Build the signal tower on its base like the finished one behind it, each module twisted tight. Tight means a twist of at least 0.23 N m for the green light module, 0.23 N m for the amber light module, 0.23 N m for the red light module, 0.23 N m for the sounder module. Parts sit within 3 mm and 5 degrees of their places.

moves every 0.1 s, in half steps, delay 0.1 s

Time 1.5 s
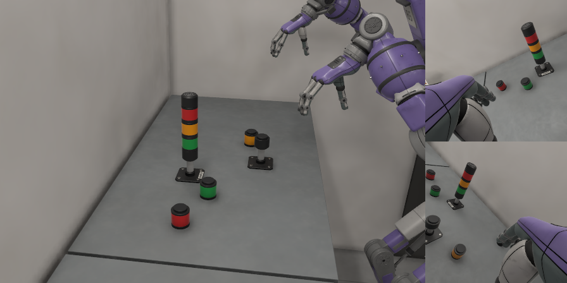C526 R573598644500600500402500480096t515488623i521606624m504606625r487607622e654583683 L574601520500600500598500520096t515512623i521394624m504394625r487393622e627601474

hold
B504500495
B516499482
B531497466
B544494451
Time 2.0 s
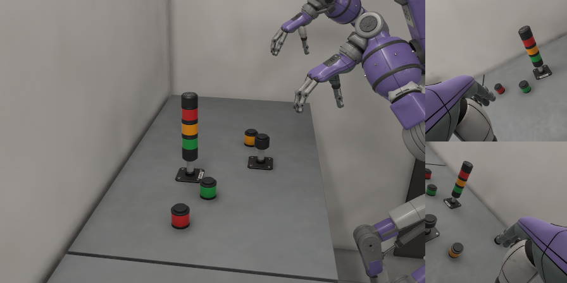C526 R572597650499600500401499485096t515488623i521606624m504606625r487607622e654583685 L566601525500600500599500515096t515512623i521394624m504394625r487393622e616601477

B554493440
B557492435
B557492435
B552493441
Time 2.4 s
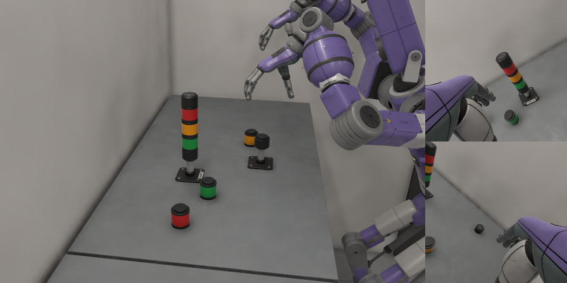C526 R563598672500600500400500504096t515488623i521606624m504606625r487607622e652583691 L535601551500600500600500496096t515512623i521394624m504394625r487393622e576601494

B543495451
B529497466
B514499483
hold
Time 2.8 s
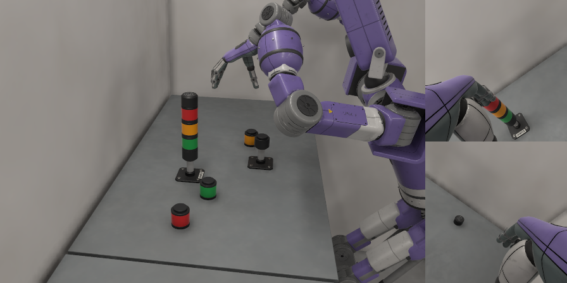C526 R560598685500600500401500515096t515488623i521606624m504606625r487607622e651583694 L519601568501600500599499485096t515512623i521394624m504394625r487393622e554600507

hold
hold
hold
hold
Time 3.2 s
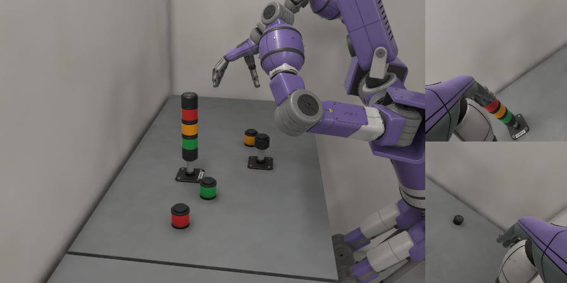C526 R561598685500600500401500514096t515488623i521606624m504606625r487607622e651583694 L520601567500600500599500485096t515512623i521394624m504394625r487393622e555601507

hold
hold
hold
Lr500504501
Li501500500m501500500r500524499
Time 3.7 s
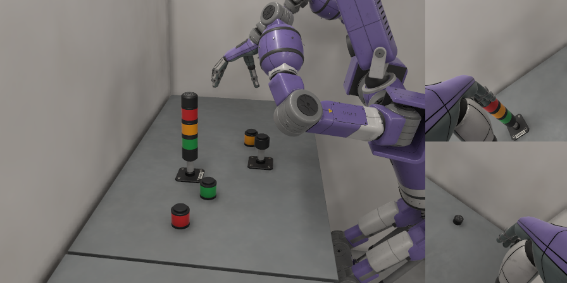C526 R561598685500600500401500515096t515488623i521606624m504606625r487607622e651583694 L520601568500600500599500485096t515512623i521394624m504394625r487393622e555601507

Li502500500m502500500r501558481
Li502500500r502559455
Lr503536450
hold
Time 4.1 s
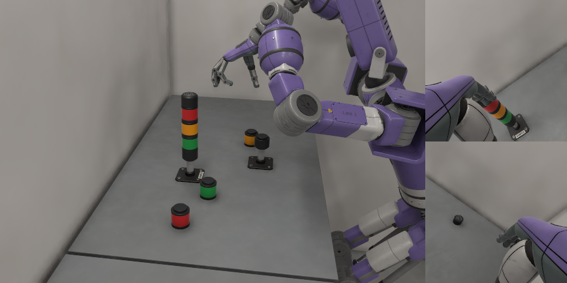C526 R561598685500600500401500515096t515488623i521606624m504606625r487607622e651583694 L520601568500600500599500485096t515512623i523395624m506394625r489457589e555601507

Lr501500487
Lr500500495
L501500496t500496501i500505501m500504500
L505504483500498500500t500495501m500505500e509494476
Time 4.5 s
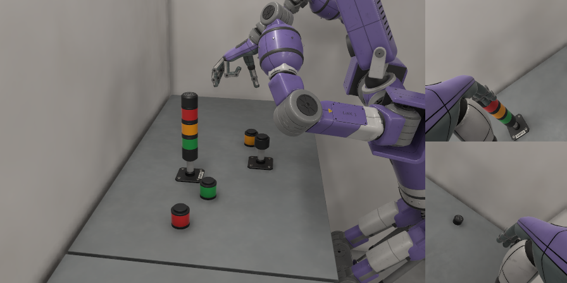C526 R561598685500600500401500515096t515488623i521606624m504606625r487607622e651583694 L520601567500600500599500485096t515512623i523395624m506394625r490460567e555601506

L509508467500496500500m500505500e518490457
L511510455500494500500t500495501i500502500m500501500r500499499e524490448
L508514449500492500500t500499500i501500500m500501500e527492443
L504516444500492500500e532490438
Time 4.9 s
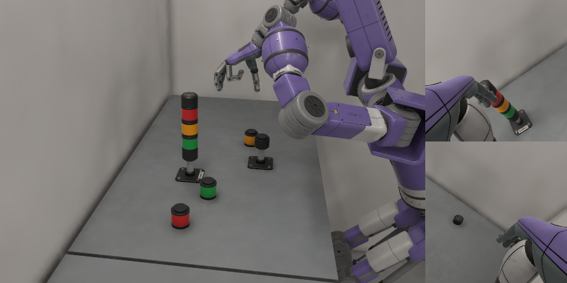C526 R561598685500600500401500515096t515488623i521606624m504606625r487607622e651583694 L522603561500600500599500488092t515507624i523400625m506399625r490460566e558599499

L500520441500492500500e537490435
L493528436500490498500e542494436
L486532435500490498500e541500442
L477538441502490500500
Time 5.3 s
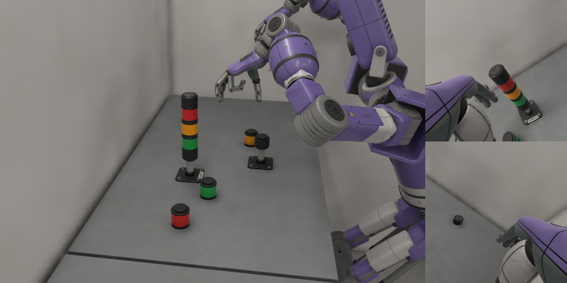C526 R561598685500600500401500514096t515488623i521606624m504606625r487607622e651582694 L522607549500600500600500495092t515506624i524399625m506399625r490459566e566597485

L470546447500488500500
L459554453500488500500
L456556464500490500500
L457560472500490500500
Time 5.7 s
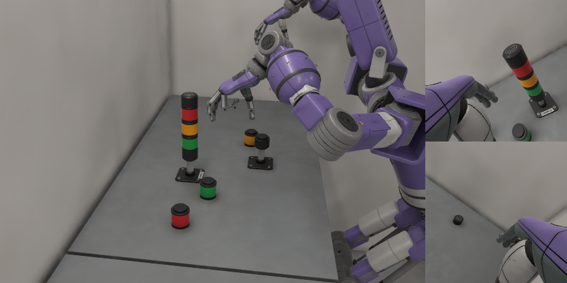C526 R561598685500600500401500514096t515488623i521606624m504606625r487607622e651582694 L515617537500600500600500503092t515506624i524399625m506399625r490459566e571602478

L459562478500488502500e503522493
L462562486500488502500
L468562493500490500500
L471560498500492500500
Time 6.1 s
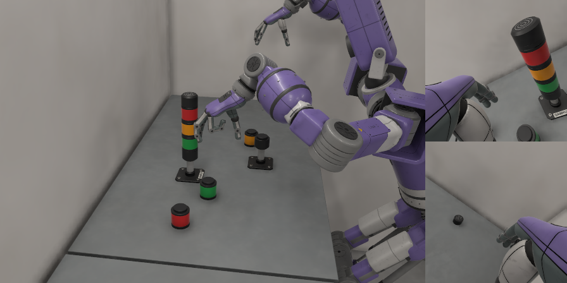C526 R561598685500600500401500515096t515488623i521606624m504606625r487607622e651583694 L505632532500600500599500512092t515506624i524399625m506399625r490459566e571609476

L475554499500492502500
L484552499500492502500
L490550500500492500500
L494544501498494500500
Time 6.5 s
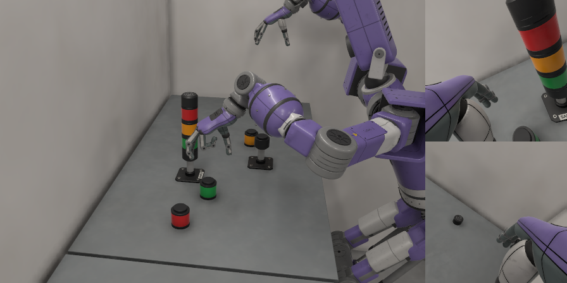C526 R561598685500600500401500515096t515488623i521606624m504606625r487607622e651583694 L501643532500600500598500518092t515506624i524399625m506399625r490459566e569614477

L496534501498496500500
L498518500500498500500
L500506500
hold
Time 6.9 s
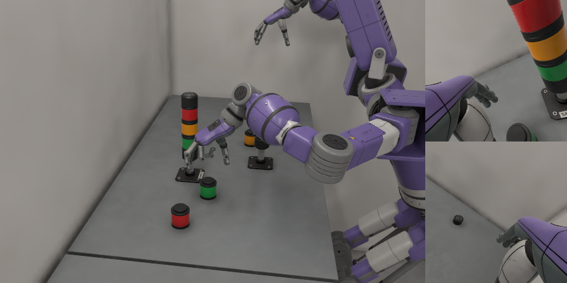C526 R561598685500600500401500515096t515488623i521606624m504606625r487607622e651583694 L500649532500600500598500520092t515506624i524399625m506399625r490459566e569616477

hold
L498510502
L497524507
L498536509
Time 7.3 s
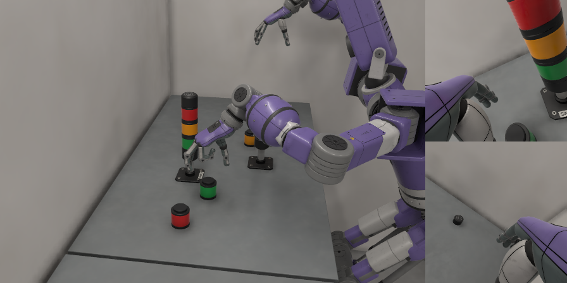C526 R561598685500600500401500515096t515488623i521606624m504606625r487607622e651583694 L500652532500600500598500520092t515506624i524399625m506399625r490459566e569617478

L498540509
L498544509
L499544506
L500544502500498502500
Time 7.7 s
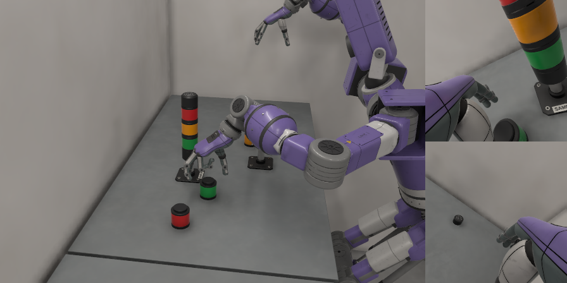C526 R561598685500600500401500515096t515488623i521606624m504606625r487607622e651583694 L499661534500600500598500520092t515506624i524399625m506399625r490459566e568621478

L500544500
L500536500
L500528500
L500516500
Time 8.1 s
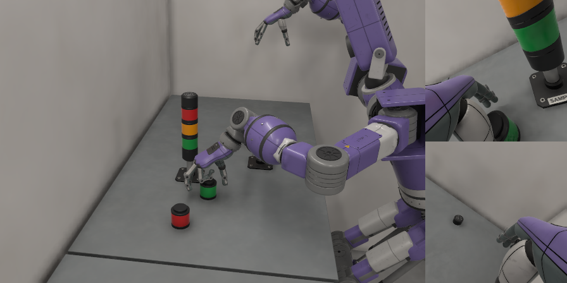C526 R561598685500600500401500515096t515488623i521606624m504606625r487607622e651583694 L499669534500600500598500521092t515506624i524399625m506399625r490459566e569625478

hold
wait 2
Lt500494500i500505500m500505500
hold
Lt500494500i500505500m500505500
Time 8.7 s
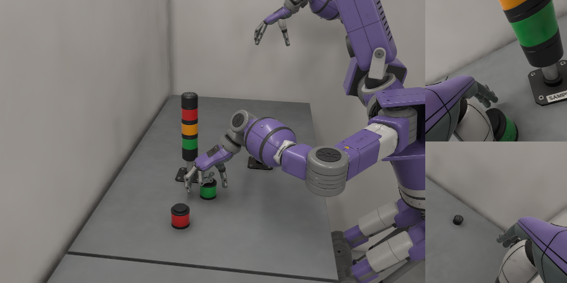C526 R561598685500600500401500515096t515488623i521606624m504606625r487607622e651583694 L500670534499600500598500521086t515503624i524403625m506402625r490459566e569625478

Lt500494500i500505500m501505500
Lt500494500i500505500m501505500
Lt500494500i500505500m500505500
Lt500494500i500505500m500505500
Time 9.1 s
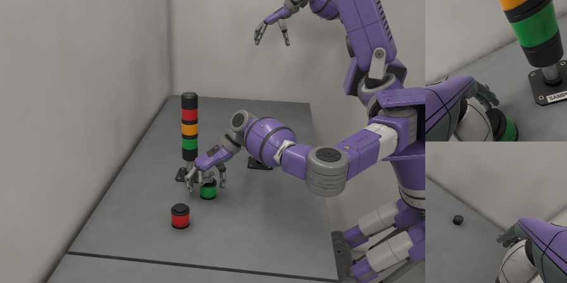C526 R561598685500600500401500515096t515488623i521606624m504606625r487607622e651583694 L499670534499600500598501521072t515496624i524409625m507408625r490459566e569625478

Lt500495500i500505500m500505500
Lt500495500i500505500m500505500
Lt500495500i500505500m500505500
Lt500496500i500505500m500505500
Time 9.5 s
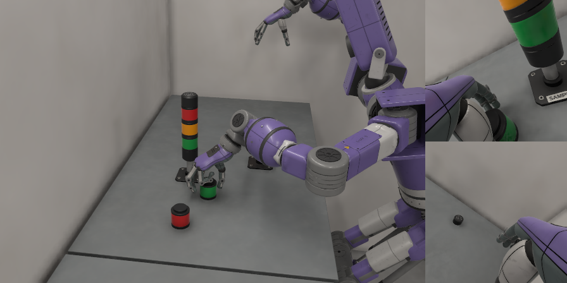C526 R561598685500600500401500515096t515488623i521606624m504606625r487607622e651583694 L499670534499600500598501521060t515489624i524415625m506415625r490459566e569625478

Lt500496500i500505500m500505500
Lt500496500i500505500m500505500
Li500505500m500505500
Lt500496500i500505500m500505500
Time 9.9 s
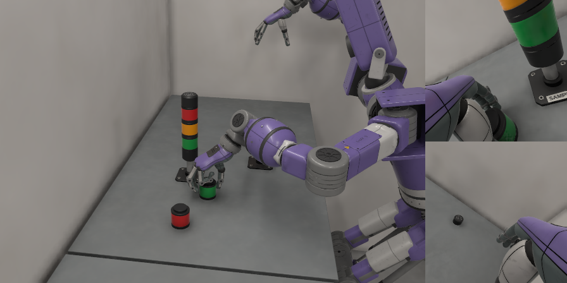C526 R561598685500600500401500515096t515488623i521606624m504606625r487607622e651583694 L499670534499600500598501521049t515485624i524422625m506421625r490459566e569625478

Li500505500m500505500
Lt499501500i500505500m500499500
Lt500497500i500501500m500502500
Lt500488498i499504499m500505498r500500498
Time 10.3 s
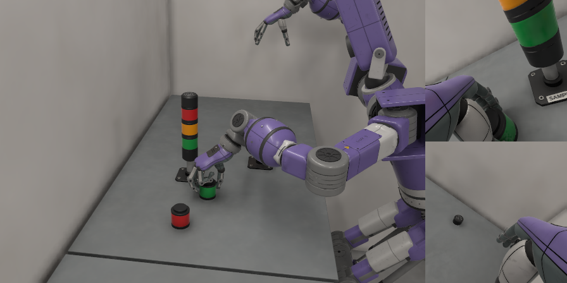C526 R561598685500600500401500515096t515488623i521606624m504606625r487607622e651583694 L499670534499600500598501521046t515485624i524426626m506423626r490459566e569625478

Lt501480497i499507499m500509498r500500497
Lt502479496i499509498m500510497r500500497
L500492500t503470492i498514497m499515496r500500497
L500478502500498500500t504462487i498519495m499520493r500500497
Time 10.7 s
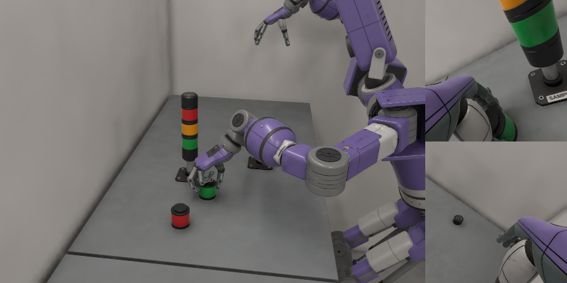C526 R561598685500600500401500515096t515488623i521606624m504606625r487607622e651583694 L500670534500600500598500521042t515482624i524427625m506424625r490459563e569625478

L502462502500496500500t504461487i498519495e495480503
L503454503500496498500t503460486i498521494m500522493r500499497
L505448505500494498500
L508444509500494500500r500499497
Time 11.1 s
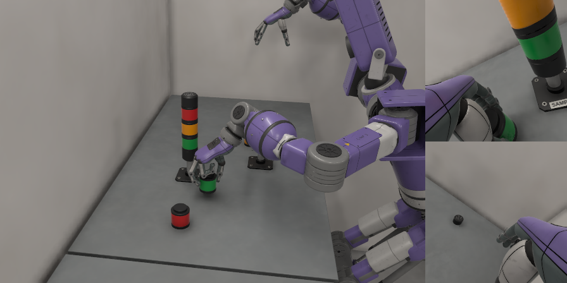C526 R561598685500600500401500515096t515488623i521606624m504606625r487607622e651583694 L500662535500600500597500524041t516481624i524427625m506424625r490459559e568621479

L513442514500494500500
L521442520500492500500
L529444529500492500500r500499499
L534448536500492498500e486470521
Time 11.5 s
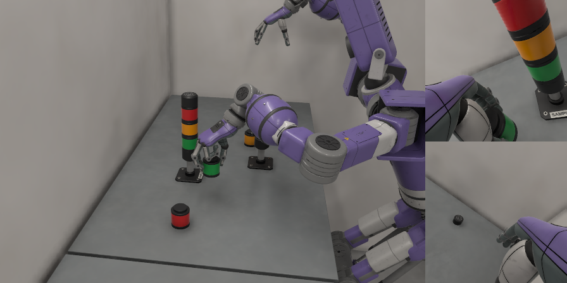C526 R561598685500600500401500515096t515488623i521606624m504606625r487607622e651583694 L504649538500600500596500529041t515481624i524427625m506424625r490458557e565616482

L539456541500492498500
L545462548500492500500
L548474551500494500500e482464532
L548478555500494500500e485446534
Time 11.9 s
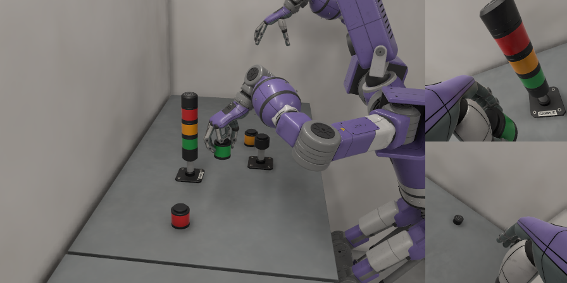C526 R561598685500600500401500514096t515488623i521606624m504606625r487607622e651582694 L513640548500600500594500535041t515481624i524427625m506424625r490457556e562610488

Re500502498 L548484555500492498500e487444537
L546490552500492498500e490446539
L543496548500492498500e492448540
L541492549500494500500e497444542
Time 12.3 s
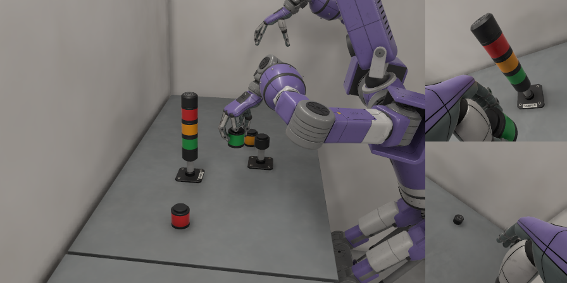C526 R561598685500600500401500514096t515488623i521606624m504606625r487607622e651582694 L523637559500600500592500540041t515481624i524428625m506424625r490457556e559598496

L539498547500494498500e499450543
L535500542500494498500e498456541
L530500537e500466537
L529502531500496500500t504459485e499474533
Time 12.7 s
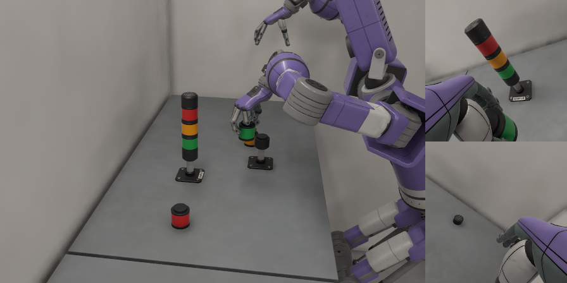C526 R561597685500600500401500515096t515488623i521606624m504606625r487607622e651582694 L531637568500600500590500544041t515481624i524428625m506424625r490457556e559588505

L521502520
L508498510e502488510
hold
hold
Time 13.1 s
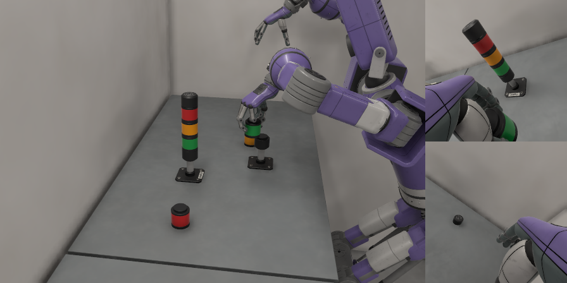C526 R561598685500600500401500515096t515488623i521606624m504606625r487607622e651583694 L534637572500600500589500545041t515481624i524427625m506424625r490457556e559586509

hold
L506500507
L512500516
L517502523
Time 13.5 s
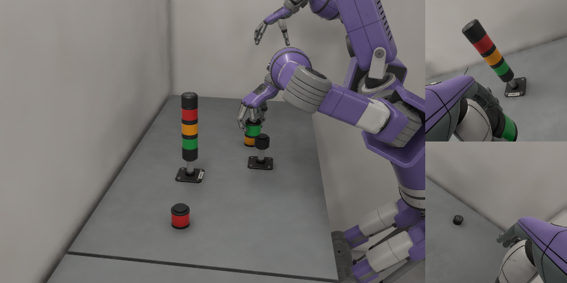C526 R561598685500600500401500515096t515488623i521606624m504606625r487607622e651583694 L535637573500600500589500545041t515481624i524427625m506424625r490457556e559585510

L520504526
L523506530
L523506532502500500500
L521508532e503482532
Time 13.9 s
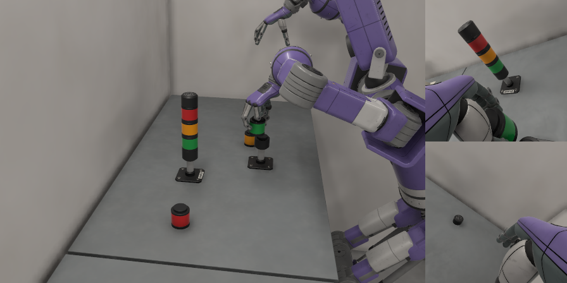C526 R561598685500600500401500515096t515488623i521606624m504606625r487607622e651583694 L540638579500600500589500545041t515481624i524427625m506424625r490457556e558585517

L518512529e507472533
L515514521
L512516516
hold
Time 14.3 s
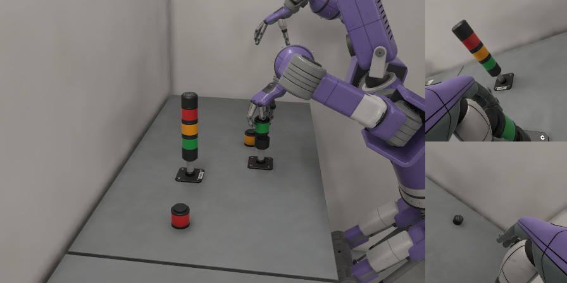C526 R561598685500600500401500514096t515488623i521606624m504606625r487607622e651582694 L543641585500600500589500545041t515481624i524427625m506424625r490457556e558582523

hold
hold
L500500500
L500504500
L500508500
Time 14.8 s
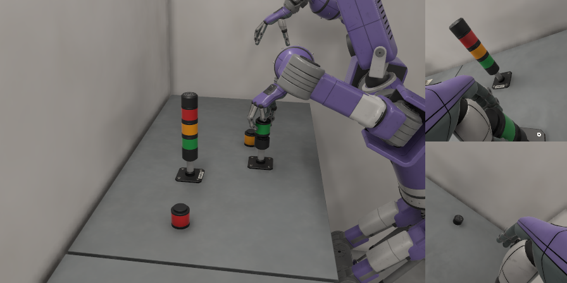C526 R561598685500600500401500515096t515488623i521606624m504606625r487607622e651582694 L544642585500600501589499545041t515481624i524427625m506424625r490457556e558582523

L500508500
L502508500
L502508500
L500506500
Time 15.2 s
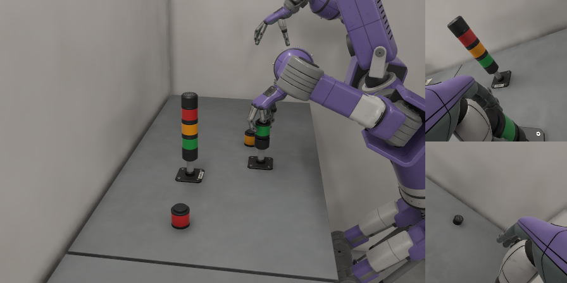C526 R561598685500600500401500515096t515488623i521606624m504606625r487607622e651582694 L544643585500600501589499545041t515481624i524427625m506424625r490457556e558583523

L498504498
L498504498
L500506498
L500506500
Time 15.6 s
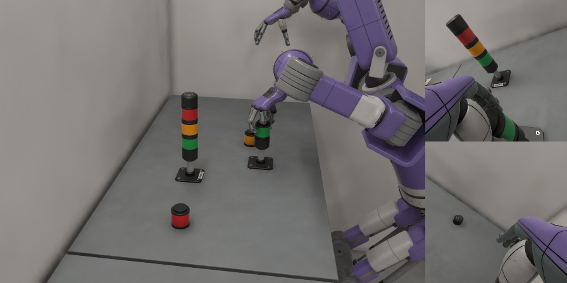C526 R561598685500600500401500515096t515488623i521606624m504606625r487607622e651582694 L544645585501600501589499545041t515482624i524428625m506424625r490457556e557584523

L498506500
L498506498
L500500500
L500500498
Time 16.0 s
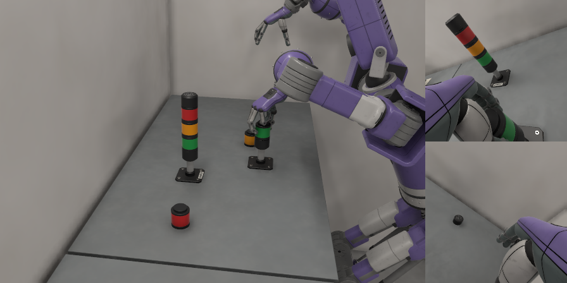C526 R561598685500600500401500515096t515488623i521606624m504606625r487607622e651582694 L544645585500600501589499545041t516482624i525428625m506425625r490457556e557584523

hold
hold
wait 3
L500502498500504500500
L500502498500510500500
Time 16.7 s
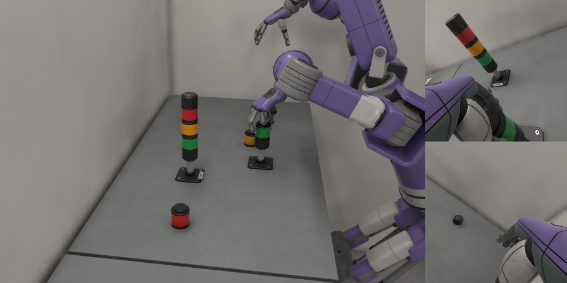C526 R561598685500600500401500515096t515488623i521606624m504606625r487607622e651582694 L544645585500600500590500544041t516482624i525428625m506425625r490457556e557584523

L500502498500514500500
L500504498500514500500
L500504498500514500500
L500504498500514500500
